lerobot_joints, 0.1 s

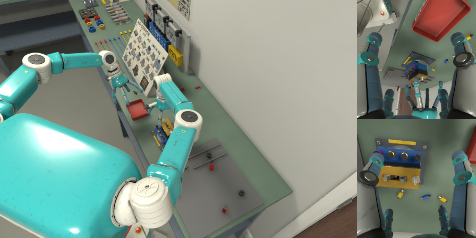R joints 78 15 -73 49 81 -83 38, 555 -65 131, -1 0 -100, 98 18 -1, 126, tips 0 -70 124, 74 0 123, 0 70 124, -74 0 122. L joints 80 37 -87 58 -58 66 61, 567 137 168, -8 -44 -90, 81 49 -32, 126, tips 0 73 123, 73 0 123, 0 -73 123, -73 0 123. Torso joints 580. Base. Camera -145 -409 1057, 59 22 -77, 39 -92 3
{"right_j1.pos": 77.7, "right_j2.pos": 15.3, "right_j3.pos": -72.5, "right_j4.pos": 49.4, "right_j5.pos": 80.9, "right_j6.pos": -82.6, "right_j7.pos": 38.1, "right_grip.pos": 100, "right_thumb_x.pos": 0.0, "right_thumb_y.pos": -70.2, "right_thumb_z.pos": 123.8, "right_index_x.pos": 74.4, "right_index_y.pos": 0.0, "right_index_z.pos": 122.7, "right_middle_x.pos": 0.0, "right_middle_y.pos": 70.1, "right_middle_z.pos": 123.8, "right_ring_x.pos": -74.1, "right_ring_y.pos": 0.0, "right_ring_z.pos": 122.4, "left_j1.pos": 80.3, "left_j2.pos": 37.0, "left_j3.pos": -86.6, "left_j4.pos": 57.6, "left_j5.pos": -57.5, "left_j6.pos": 65.6, "left_j7.pos": 60.7, "left_grip.pos": 100, "left_thumb_x.pos": 0.0, "left_thumb_y.pos": 72.7, "left_thumb_z.pos": 123.1, "left_index_x.pos": 72.8, "left_index_y.pos": 0.0, "left_index_z.pos": 123.1, "left_middle_x.pos": 0.0, "left_middle_y.pos": -72.8, "left_middle_z.pos": 123.1, "left_ring_x.pos": -72.8, "left_ring_y.pos": 0.0, "left_ring_z.pos": 123.1, "t1.pos": 579.6, "forward.pos": 0.0, "left.pos": 0.0, "turn_left.pos": 0.0}

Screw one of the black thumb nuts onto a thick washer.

{"right_j1.pos": 77.7, "right_j2.pos": 15.3, "right_j3.pos": -72.5, "right_j4.pos": 49.5, "right_j5.pos": 81.0, "right_j6.pos": -82.6, "right_j7.pos": 38.1, "right_grip.pos": 100, "right_thumb_x.pos": 0.0, "right_thumb_y.pos": -72.3, "right_thumb_z.pos": 123.0, "right_index_x.pos": 73.1, "right_index_y.pos": 0.0, "right_index_z.pos": 123.4, "right_middle_x.pos": 0.0, "right_middle_y.pos": 72.8, "right_middle_z.pos": 122.8, "right_ring_x.pos": -73.0, "right_ring_y.pos": 0.0, "right_ring_z.pos": 122.9, "left_j1.pos": 80.3, "left_j2.pos": 37.1, "left_j3.pos": -86.6, "left_j4.pos": 57.6, "left_j5.pos": -57.5, "left_j6.pos": 65.5, "left_j7.pos": 60.7, "left_grip.pos": 100, "left_thumb_x.pos": 0.0, "left_thumb_y.pos": 72.7, "left_thumb_z.pos": 123.1, "left_index_x.pos": 72.8, "left_index_y.pos": 0.0, "left_index_z.pos": 123.1, "left_middle_x.pos": 0.0, "left_middle_y.pos": -72.8, "left_middle_z.pos": 123.1, "left_ring_x.pos": -72.8, "left_ring_y.pos": 0.0, "left_ring_z.pos": 123.1, "t1.pos": 579.6, "forward.pos": 0.0, "left.pos": -0.1, "turn_left.pos": 0.0}
